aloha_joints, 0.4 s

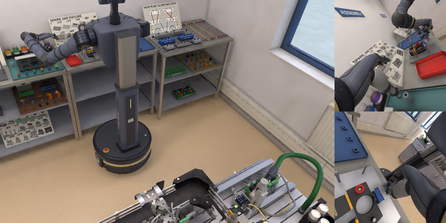R joints 83 -2 -103 71 -68 106 43, 419 12 79, 0 -5 -100, -85 -53 3, 1, tips 15 35 125, 16 59 126, 7 43 67, -10 42 61, -21 40 54. L joints 38 39 -6 63 102 -91 -76, 581 328 142, 15 -48 -86, -25 83 -50, 96, tips 15 12 123, 21 -106 124, 4 -106 125, -13 -107 122, -28 -104 102. Torso joints 731. Base. Camera -1597 701 1247, 61 -45 -65, -53 -84 8
[0.670, 0.688, -0.101, 1.102, 1.778, -1.595, -1.327, 1.00, 0.015, 0.012, 0.123, 0.021, -0.106, 0.124, 0.004, -0.106, 0.125, -0.013, -0.107, 0.122, -0.028, -0.104, 0.102, 1.452, -0.038, -1.798, 1.231, -1.194, 1.857, 0.746, 0.01, 0.015, 0.035, 0.125, 0.016, 0.059, 0.126, 0.007, 0.043, 0.067, -0.010, 0.042, 0.061, -0.021, 0.040, 0.054, 0.731, 0.000, 0.000, 0.000]

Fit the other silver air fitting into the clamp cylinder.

[0.673, 0.688, -0.102, 1.102, 1.778, -1.596, -1.324, 1.00, 0.015, 0.012, 0.123, 0.021, -0.106, 0.124, 0.004, -0.106, 0.125, -0.013, -0.107, 0.122, -0.028, -0.104, 0.102, 1.429, -0.037, -1.784, 1.223, -1.220, 1.865, 0.746, 0.01, 0.015, 0.039, 0.124, 0.017, 0.054, 0.124, 0.007, 0.043, 0.068, -0.010, 0.042, 0.061, -0.021, 0.040, 0.054, 0.729, 0.000, 0.000, 0.000]
